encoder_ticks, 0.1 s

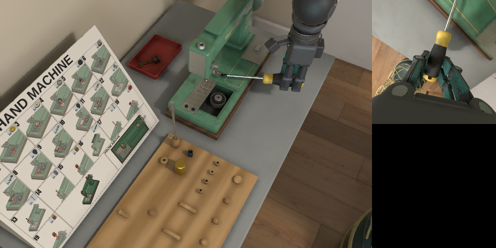R joints 113 39 65 113 103 75 60, 671 -101 94, -1 0 -100, 14 -99 0, 32. Torso joints 528. Base. Camera 727 605 840, 17 -54 -82, -96 -29 -1
3331,2488,2792,3331,3224,2896,2734,32,528,0,0,2048

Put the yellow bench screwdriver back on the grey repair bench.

3323,2493,2802,3337,3218,2905,2539,20,528,0,0,2048
